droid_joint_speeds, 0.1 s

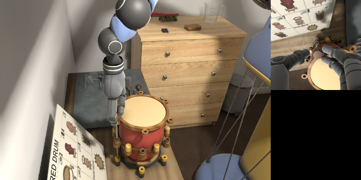R joints 124 -6 -142 87 -36 37 -68, 823 113 275, -1 -1 -100, -30 -95 1, 31, tips 0 -27 176, 15 26 178, -15 26 178. Torso joints 738. Base. Camera 889 672 782, -19 -79 -58, -98 21 3

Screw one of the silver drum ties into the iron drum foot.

[0.16, -0.20, -0.33, 0.07, 0.49, 0.10, -1.63, 0.80, 0.000, 0.000, 0.000, 0.000, 0.000, 0.000, 0.000, 0.000, 0.000, 0.000, 0.000, 0.000, 0.00]
